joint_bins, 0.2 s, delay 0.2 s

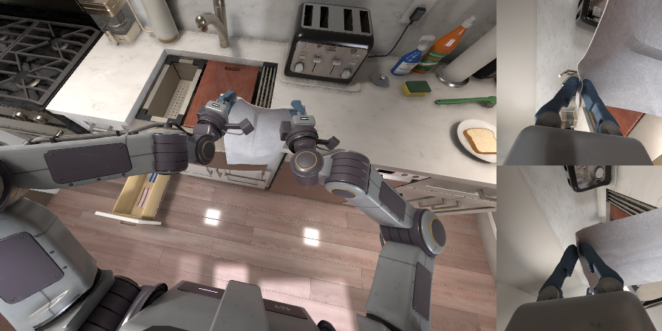R joints 80 28 119 110 49 68 -158, 525 -55 1171, 97 17 -16, -16 -3 -99, 1. L joints 141 26 43 117 27 46 68, 525 116 1171, 97 -17 -16, -16 3 -99, 2. Torso joints 578. Base. Camera 215 10 1515, 36 7 -93, 18 -98 0

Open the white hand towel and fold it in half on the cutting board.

158 127 113 108 122 108 133 0 135 126 133 109 127 112 123 18 127 128 128 128
